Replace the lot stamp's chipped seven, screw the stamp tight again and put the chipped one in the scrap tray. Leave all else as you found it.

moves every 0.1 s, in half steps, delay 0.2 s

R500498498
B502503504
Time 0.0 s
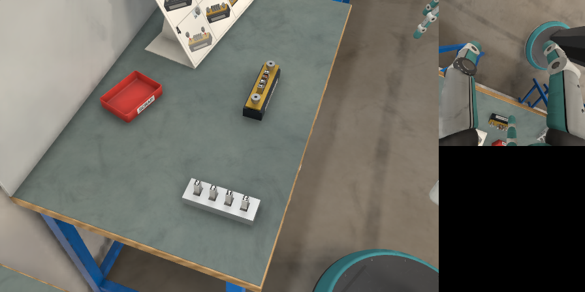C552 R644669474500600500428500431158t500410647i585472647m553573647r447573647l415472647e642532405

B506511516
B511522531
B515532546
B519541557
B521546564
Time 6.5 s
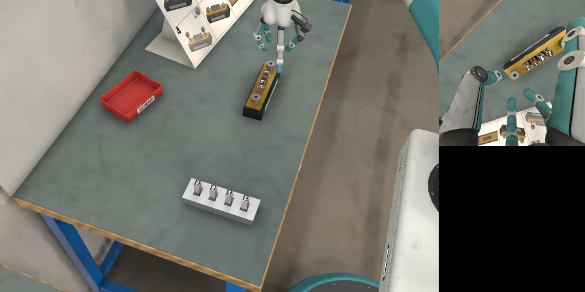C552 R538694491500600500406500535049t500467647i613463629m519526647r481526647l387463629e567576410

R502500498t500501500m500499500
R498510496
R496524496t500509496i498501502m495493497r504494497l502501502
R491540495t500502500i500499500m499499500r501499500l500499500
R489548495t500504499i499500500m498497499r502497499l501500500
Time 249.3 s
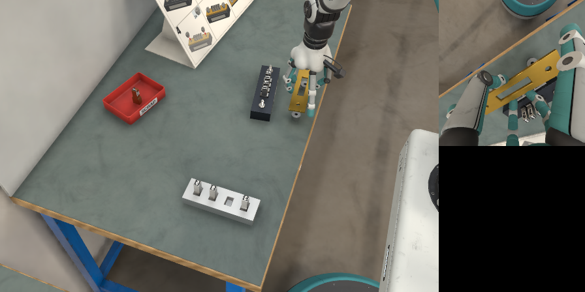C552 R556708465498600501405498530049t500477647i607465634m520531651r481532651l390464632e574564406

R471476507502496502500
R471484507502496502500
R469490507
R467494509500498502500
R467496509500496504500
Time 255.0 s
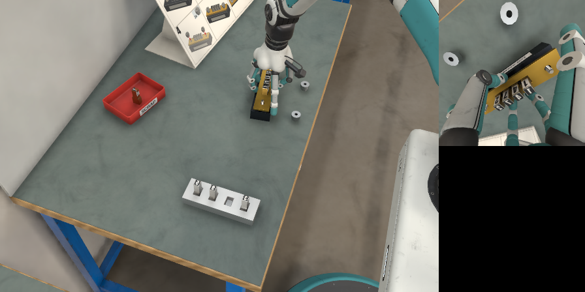C552 R532716473494600502403494524048t500474648i607465634m520529651r481530650l390464632e562578409

Rt500517493
R502498496t500512495m498493498r501493498
Rt500503499m499498500r500498500
R502498498t500498500m500499500r500499500
Rm501500500r500499500
Rt500498500r499500500
Rm501500499r499500499
Rt500496500m503502499r497502499
Rt500493499i502499499m503502497r497501497l499500499
Rt500492499i504499497m504501496r496501496l498499498
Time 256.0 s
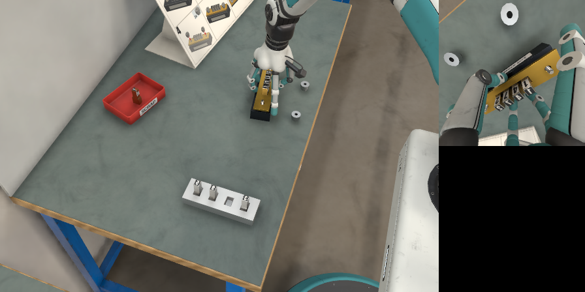C552 R532716473494600502403494524052t500473648i607465634m520531651r481532651l390464632e562578409

Rt500491499i504499497m503501497r496501497l497499497
Rt500491499i502499498m503503498r495503498
Rt500493500i502499497
Rt500496500i502499498m501501500r499501500l497499497
Ri502499498
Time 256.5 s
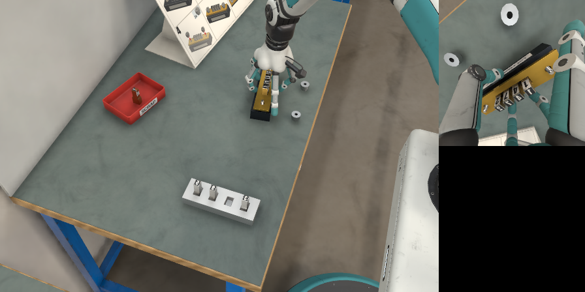C552 R532716473494600502403494524065t500462647i611464631m524533647r476534647l390464632e562578409

R500496498i503499497r501499500
R502490498i502500498r501499500l497499497
R502484496
R502474498i502500498
R502464498i503499497
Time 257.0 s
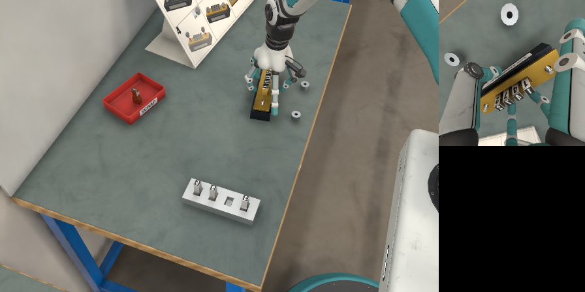C552 R532715473494600502403494524070t500458647i612464630m525535647r475535647l389464631e562577409

R502456498
R502458498
R502474498i502499498
hold
hold
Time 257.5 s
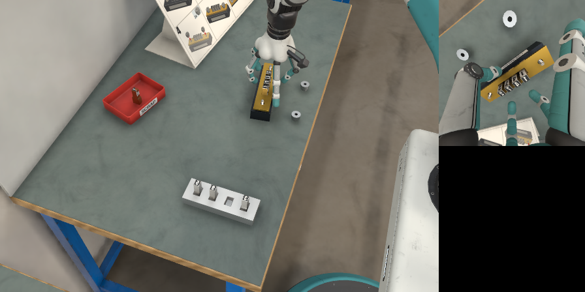C552 R532706473494600502403494524069t500458647i612464630m525535647r475535647l389464631e564571406

R502496498t500501500
R512494499t500505500m497497500r502497500
R522490502500502498500t500508500m495494500r504494500
R533488507500504498500t500510500m494492500r506492500
R539488508500504498500t500511500m493490500r507491500
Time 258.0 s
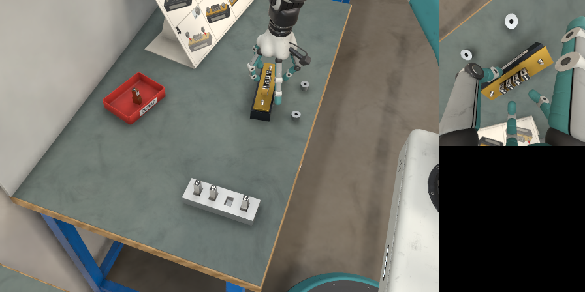C552 R534705473495600502403494524065t500461647i613463629m524533647r476533647l389464631e564570406

R543494510500504496500t500506500m494491500r507491500
R543500510t500506500m497495500r503496500
R543504510500502498500t500501500i499500500m499499500
R541504508500502498500t500506498i499500501m498497498r501498498l499500499
R541504508500504496500t500501500i500500499m499499500r501498500l498499498
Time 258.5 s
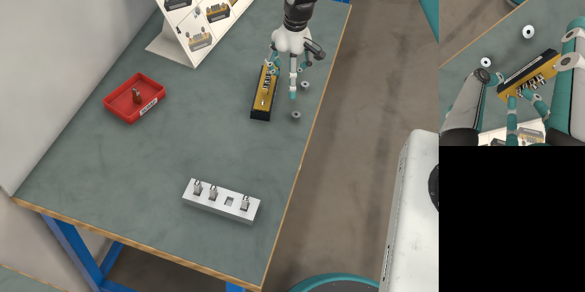C552 R545704477497600501404497527040t500473647i613463629m517522647r484523647l389464631e569569407

R541504508
R539508508500502498500
R537512506500502498500t500499500i504499496l499500499
R533524505500502498500i504499496
R526534503
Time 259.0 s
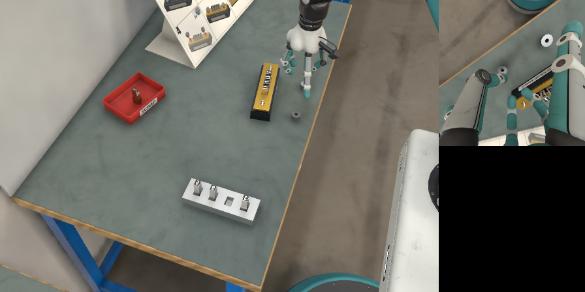C552 R556706480499600501405499530037t500474647i610464632m516522647r484521647l387463629e574570410

R518538500l498499498
R512538499
R506538499l498499498
R504540500
R504530498
